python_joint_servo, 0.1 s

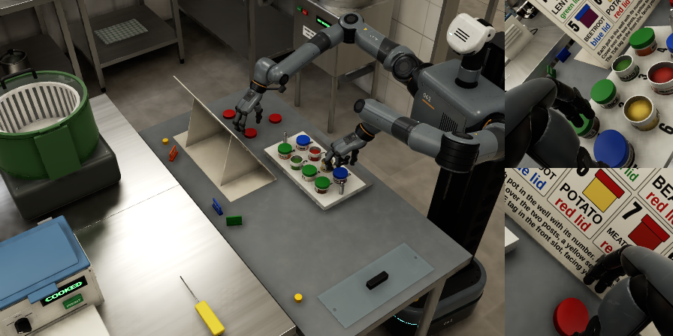R joints 43 97 -54 99 100 -39 -3, 586 -470 48, 0 0 -100, 96 26 0, 66, tips 16 6 124, 27 88 125, 6 88 125, -13 40 67. L joints 108 44 -87 114 -109 69 -94, 432 -80 104, -1 0 -100, -97 26 1, 57, tips 17 -10 124, 27 -83 125, 6 -83 125, -13 -40 66. Torso joints 581. Base. Camera 1240 1019 1349, -29 -67 -68, -90 43 -3
right.servo_j([0.749, 1.699, -0.945, 1.724, 1.742, -0.681, -0.049])
right.gripper.move(0.066)
right.move_thumb(0.016, 0.006, 0.124)
right.move_index(0.027, 0.088, 0.125)
right.move_middle(0.006, 0.088, 0.125)
right.move_ring(-0.013, 0.040, 0.067)
left.servo_j([1.881, 0.761, -1.526, 1.990, -1.894, 1.198, -1.646])
left.gripper.move(0.057)
left.move_thumb(0.017, -0.010, 0.124)
left.move_index(0.027, -0.083, 0.125)
left.move_middle(0.006, -0.083, 0.125)
left.move_ring(-0.013, -0.040, 0.066)
torso.move(0.581)
base.move(0.000, 0.000, 0.000)

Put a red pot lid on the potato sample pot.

right.servo_j([0.749, 1.697, -0.945, 1.722, 1.742, -0.682, -0.050])
right.move_thumb(0.017, 0.005, 0.124)
right.move_index(0.028, 0.088, 0.125)
right.move_ring(-0.013, 0.041, 0.066)
left.servo_j([1.907, 0.809, -1.507, 1.998, -1.845, 1.257, -1.620])
left.gripper.move(0.058)
left.move_middle(0.006, -0.084, 0.125)
